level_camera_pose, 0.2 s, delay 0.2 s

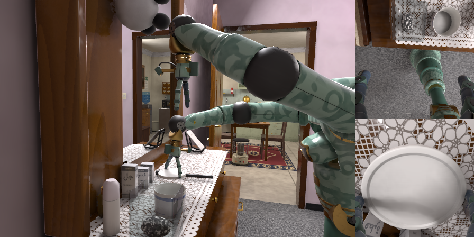R -14 283 875, -9 99 -5, 48 0 -88, 83, tips 0 -55 93, 0 54 94. L 12 28 594, 0 100 0, 28 0 96, 83, tips 0 50 96, 0 -49 97. Camera 352, 0 10 99, 100 -1 0
R496571469491599495548500412083t500500500i500500500 L503507398500600500528500596083t500500500i500500500

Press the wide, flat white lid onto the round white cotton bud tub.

R496563452491599495548500412083t500508503i500488504
